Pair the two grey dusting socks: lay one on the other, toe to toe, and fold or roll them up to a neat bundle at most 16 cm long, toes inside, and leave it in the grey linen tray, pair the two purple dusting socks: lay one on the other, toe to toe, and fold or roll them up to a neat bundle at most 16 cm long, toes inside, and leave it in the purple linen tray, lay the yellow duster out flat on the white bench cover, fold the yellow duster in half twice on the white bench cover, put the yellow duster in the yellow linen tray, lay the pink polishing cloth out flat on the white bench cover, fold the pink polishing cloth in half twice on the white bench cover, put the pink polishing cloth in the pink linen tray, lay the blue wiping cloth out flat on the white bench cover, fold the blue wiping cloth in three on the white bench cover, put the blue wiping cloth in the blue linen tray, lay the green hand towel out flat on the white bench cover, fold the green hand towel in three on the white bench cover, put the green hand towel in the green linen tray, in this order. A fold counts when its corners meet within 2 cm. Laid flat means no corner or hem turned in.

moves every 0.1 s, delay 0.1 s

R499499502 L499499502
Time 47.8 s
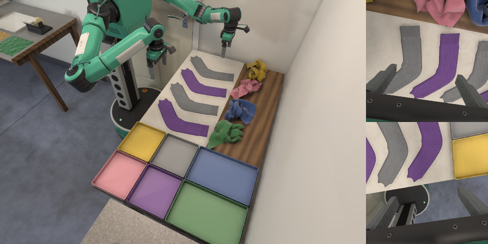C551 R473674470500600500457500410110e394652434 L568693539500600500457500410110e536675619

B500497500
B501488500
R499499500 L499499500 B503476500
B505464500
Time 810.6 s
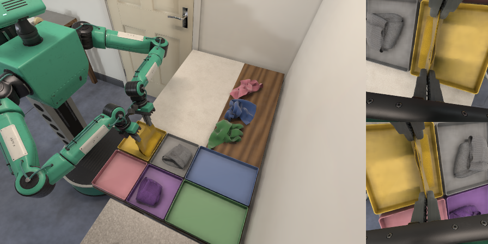C551 R447728403534594498586468460003e371686332 L458728427523594475414532541003e468681531

R485511507496500492500 L485511507496500491500e498507504
R485511506496500492500 L485511507496500492500
R485513506496500493500 L485513507497500493500
R485512506497500493500e494508500 L486513507497500494500
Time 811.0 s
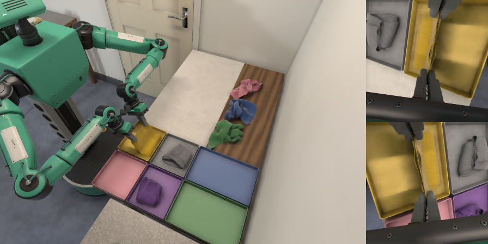C551 R441733406545589493581456462003e368690332 L452733430535589470419545539003e467684533

R485513506497500494500 L486512506497499494500
R487512506497500494500 L487512506498499494500
R489512506497500494500 L488512506498500494500
R490513506497500495500 L490512506498500494500
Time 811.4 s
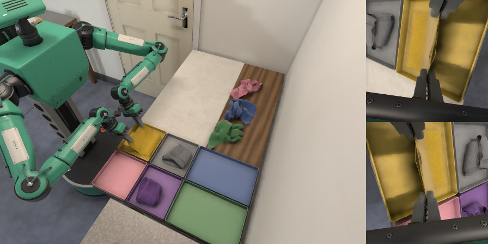C551 R436738409553584489577447464003e365694332 L447739433542584467423553536003e465689534

R491513506497500495500 L491512505498500495500
R492512505498500496500 L492513504498500496500
R493511504498500496500 L492513504498500496500
R493511503499500497500 L493511503498500496500
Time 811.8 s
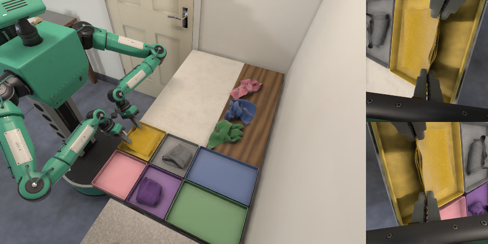C551 R432745411559579486573440466003e363700334 L443745435549580464427560534003e463696534

R494511502499500497500 L494510503498500497500
R495509502499500497500 L495509502499500498500
R495508502499500497500 L495508502499500498500
R497504501499500498500 L496505502
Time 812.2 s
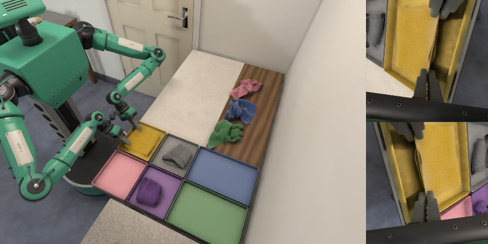C551 R430749412562577485570437467003e361703334 L441749436551577462430563533003e462698534

L498501501
hold
hold
hold
hold
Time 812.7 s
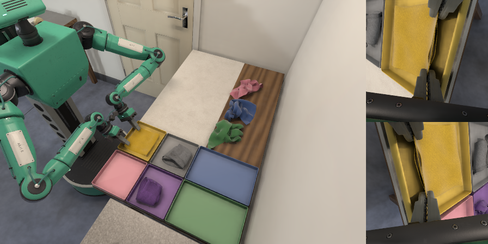C551 R429750412563576484569435468003e361704335 L440750436552576462430564533003e461700534

R500499501500500500514 L500498500500500500515
R502498501500500500517 L501497499500500500517
R503496500 L502496499
R502496500500500500507 L502497500500500500507
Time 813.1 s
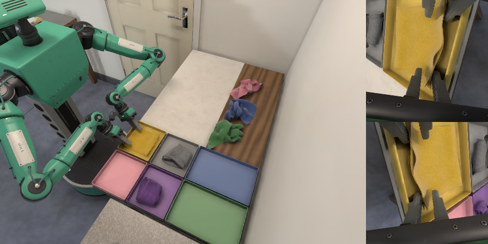C551 R430750412563576484569436468020e361704335 L441749436552576462430564533020e461699534

R500494500 L501495500e502494499
R497493501500500500505 L497494501500500499505
R495491502 L494491503
R493490504500501500504 L492489504500500500504
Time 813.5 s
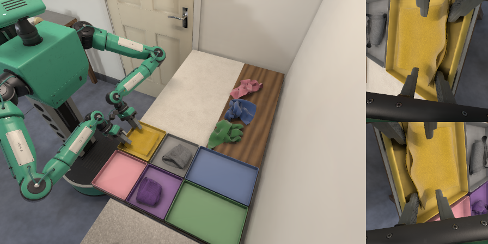C551 R429747412563576484569436468032e362703334 L440747436553576462431564533032e462698534

R491486505 L491485504
R490483506499500500504 L490482504500500500504
R490477505e508491500 L490477504
R492474504500500500500e509489499 L491473504
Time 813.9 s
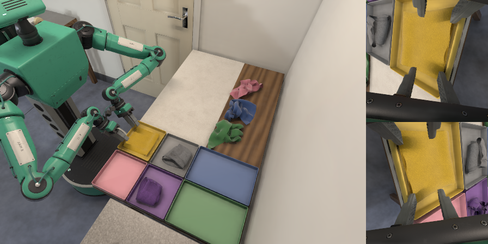C551 R426742414563576484569436468040e363702335 L437741437552576462431564533040e462697533

R496477501502500504500 L497477504502500504500
R500484497504500508500 L503484503504500509500
R503486494505500511500 L507485502505500511500
R504485494506500513500 L507485502506500513500
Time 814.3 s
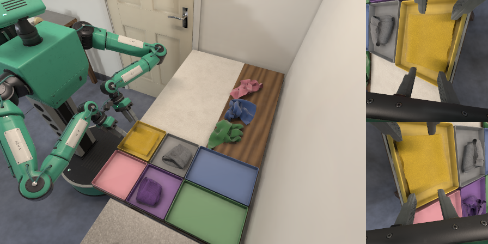C551 R426732413555582487575444465040e365696333 L437732439544583465425555536040e465690534

R503483494507500514500 L508484502507500513500
R502483494507500513500 L507484502506500513500
R502484494506500512500 L506484502505500512500e504483505
R502487495504500510500 L505486503505500511500
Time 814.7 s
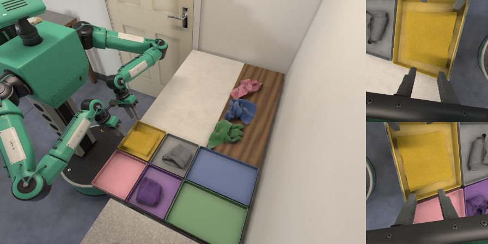C551 R427727411540591495583461461040e366691331 L440726439530591472417539539040e466685536

R501492498503500506500 L503491502
L501497501501500502500
hold
hold
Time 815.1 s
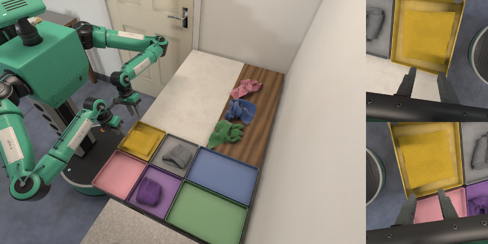C551 R427724410533594498586469460040e366688330 L441724440523594476414531541040e467681537

hold
B501505500
B504513500
B507524500
L501500503 B511533500
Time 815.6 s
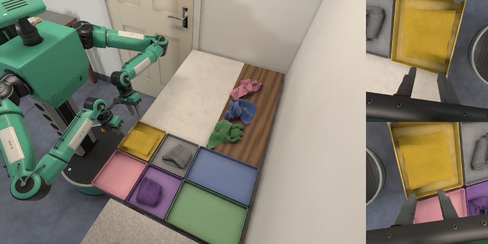C551 R428724411534594499586469459040e368688332 L442723441523594476414531541040e469682539

B513542500
B515549500
B517556499
B519561499
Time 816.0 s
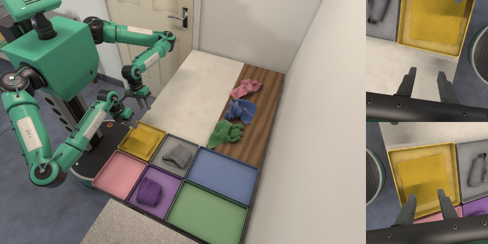C551 R441724424533594498586469459040e380688345 L454724454523594476414531541040e480682552

B520565500
B521568500
B521568500
B520567500
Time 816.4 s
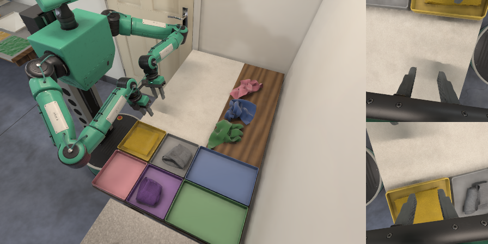C551 R459724445534594498586469459040e398688365 L473724475523594476414531541040e499682572

B519565500
B519561500
B518556500
B515549500
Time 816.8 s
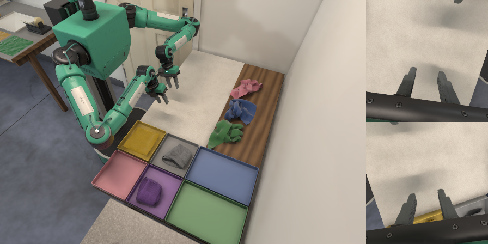C551 R481724468533594498586469459040e421688391 L494724498523594476414531541040e522682597

R498499498500500500500 B513543500
B510534500
B507524500
B504514500
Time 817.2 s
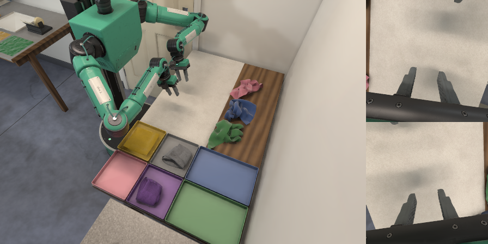C551 R492724480533594498586469459040e430688400 L506724510522594475414531541040e531682607

hold
hold
hold
hold
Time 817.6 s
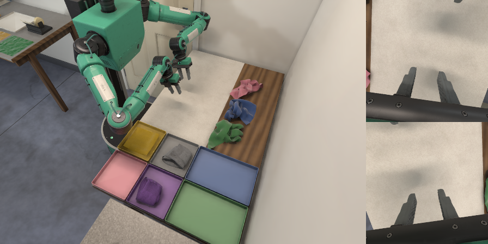C551 R494724483533594498586469459040e432688403 L508724513523594476414531541040e534682609

hold
L509499501501501500504
L518498500501501500508
L527497500501502500500
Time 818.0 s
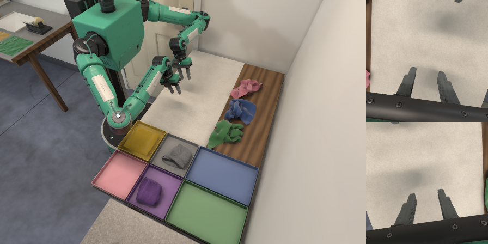C551 R494724483533594498586469459040e433688403 L510723513522595476415531542048e534681611

L533497501502502500504
L538497502503503500500
L542497501503503500504
L546496501503503500500
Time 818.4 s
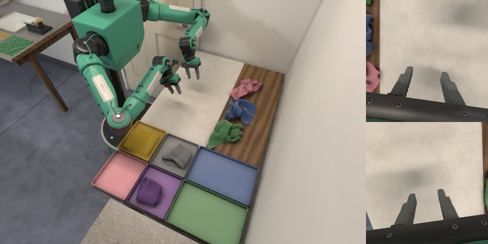C551 R494724483533594498586469459040e433688403 L525723513521595479416529546056e534678615

L549496502503503499504
L552495502503504499500
L553494502503504500504
L554494501504504500500e503489493
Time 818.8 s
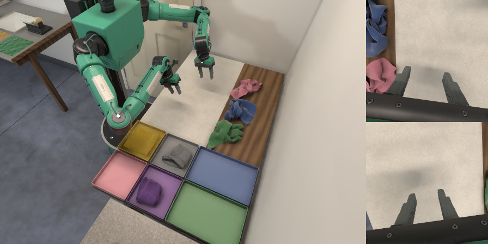C551 R494724483533594498586469459040e433688403 L543722513520596482418527551060e534675616

L553496501504504499504
L552497500503504499500
L551497501503503499504
L547496501503503499500
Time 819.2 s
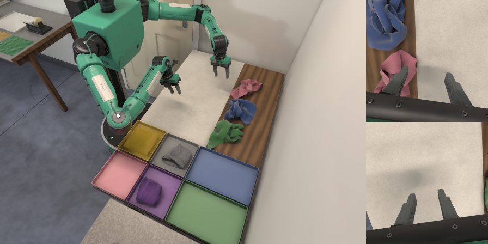C551 R494724483533594498586469459040e432688403 L566720514519597486421524557068e535672612

L544496502503503499504
L539496502503503499500
L534497501503502499504
L528498500502502499500
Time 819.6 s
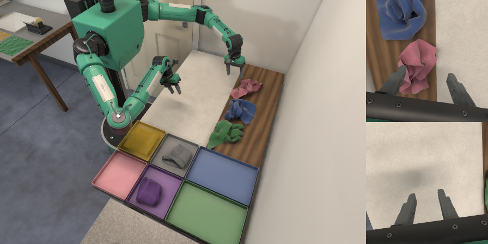C551 R494724483533594498586469459040e433688403 L587719514518598490424521562080e536669603

L522498500
L513498501501501499500
hold
hold
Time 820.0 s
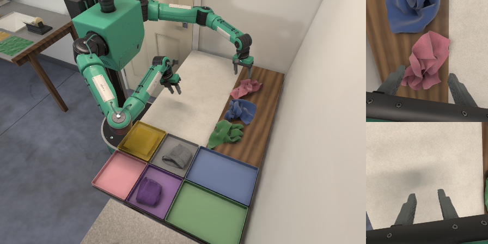C551 R494724483533594498586469459040e433688403 L595719515518598491425520564080e537669600

hold
L496503499500496501496e500499495
L493508497500493502492
L491512496500490503500
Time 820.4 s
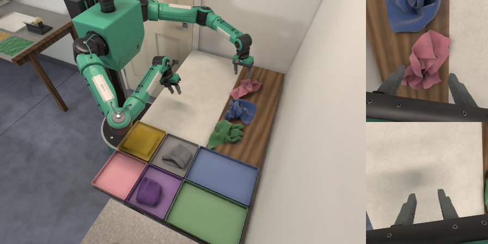C551 R494724483533594498586469459040e432688403 L594720514518598492423519561072e537668599

L489516497500488504495
L488518498501486504500
L488520498501485505496
L488522497500483505500
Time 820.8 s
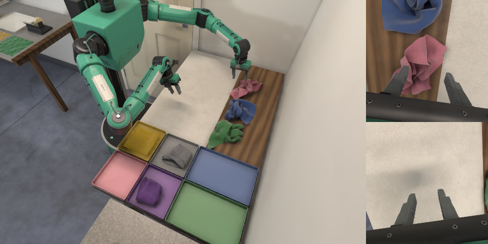C551 R494724483533594498586469459040e432688403 L591726513515599495414515549067e536671597

L488525497500482505495
L489525498501482505500
L490524498501483505496
L492523498500485505500
